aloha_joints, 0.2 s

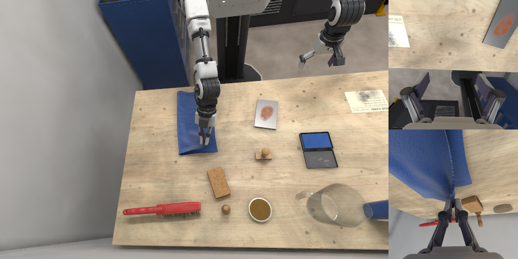R joints 114 -9 53 -16 -33 34, 816 -187 81, 48 -14 -87, 24 97 -2, 5. L joints 145 0 98 0 -47 0, 564 249 159, 0 0 -100, 0 -100 0, 96. Torso joints 669. Camera 1112 -129 804, -43 -12 -90, 0 99 -13
[2.534, -0.001, 1.717, -0.001, -0.814, 0.002, 1.00, 1.986, -0.155, 0.933, -0.282, -0.584, 0.596, 0.05, 0.669]

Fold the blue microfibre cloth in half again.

[2.534, 0.000, 1.718, -0.001, -0.814, 0.001, 1.00, 1.979, -0.166, 0.934, -0.294, -0.564, 0.611, 0.07, 0.669]
